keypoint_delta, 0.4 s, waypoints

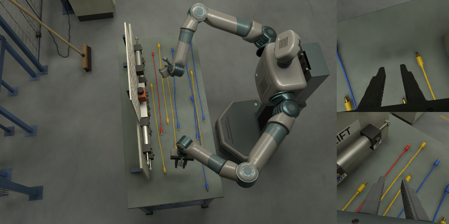R -98 1707 1005, -36 79 50, 81 0 58, 36. L 2 1752 375, -10 97 -22, -99 -9 6, 33. Base. Camera 2715, -4 93 38, 100 4 0

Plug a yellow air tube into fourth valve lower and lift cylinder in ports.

R477536428483480516490480522 L455501565496469429495465421 B500500500
